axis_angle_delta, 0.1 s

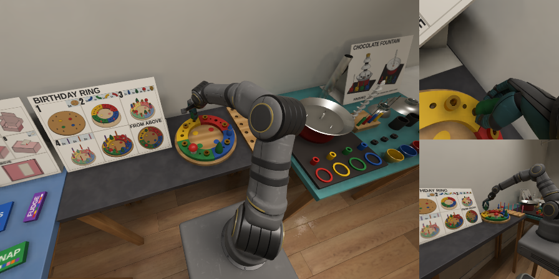R 591 16 75, -1 0 -100, 100 8 -1, 27, tips 13 18 104, 18 58 105, 3 58 105. Base. Camera 12 134 617, 60 -20 -78, -32 -95 0

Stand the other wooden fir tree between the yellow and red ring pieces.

position: 0.0 0.2 -0.5; rotation: 0.82 -0.58 0.03 0.3; gripper: 1.3; thumb: 0.1 1.3 -0.3; index: -0.1 -0.8 -0.2; middle: 0.0 -0.4 -0.1
base: 0.0 0.0 0.0
